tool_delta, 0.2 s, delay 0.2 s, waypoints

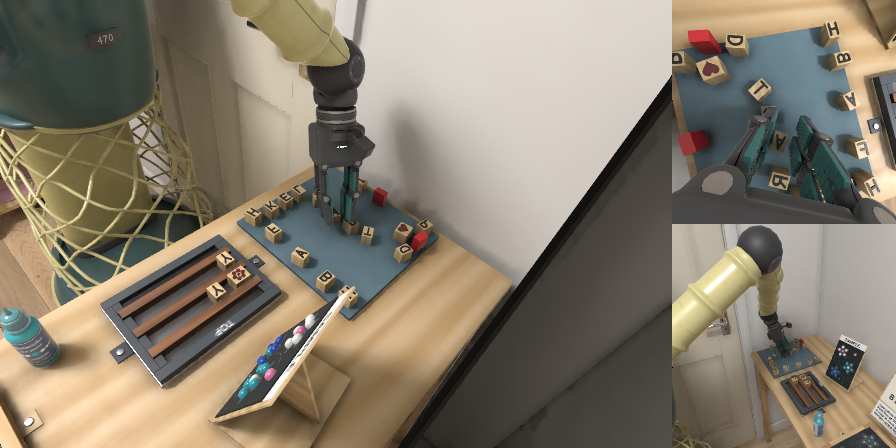R 50 488 515, 10 94 -33, -95 0 -30, 27. Camera 536, 7 71 70, 99 -10 0

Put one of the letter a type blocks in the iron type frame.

R500500499500500500483
